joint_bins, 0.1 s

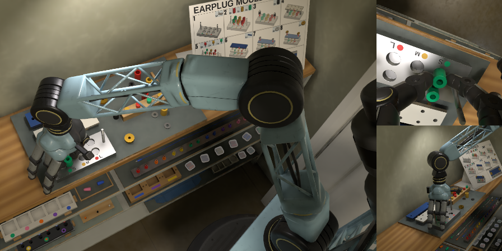R joints -3 26 30 96 -13 61 -55, 659 290 60, 0 3 -100, -2 100 3, 16, tips 0 -20 175, 30 95 176, 0 19 178, -30 95 176. Torso joints 260. Camera 187 508 1108, 25 -44 -86, -74 -66 12

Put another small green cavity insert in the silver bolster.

128 128 128 128 128 128 128 2 128 125 130 128 128 128 128 133 130 128 128 128 128
